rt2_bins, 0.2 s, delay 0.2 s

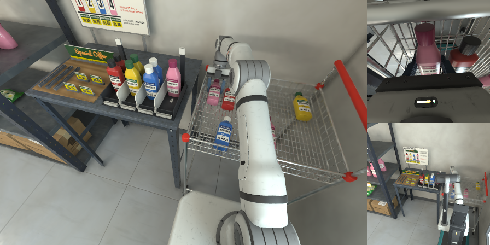R 684 187 822, -37 -1 -93, 2 -100 0, 58. Base. Camera -4 170 1413, 59 16 -79, 27 -96 0

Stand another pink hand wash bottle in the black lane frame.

0 127 128 148 128 128 128 145 128 128 128
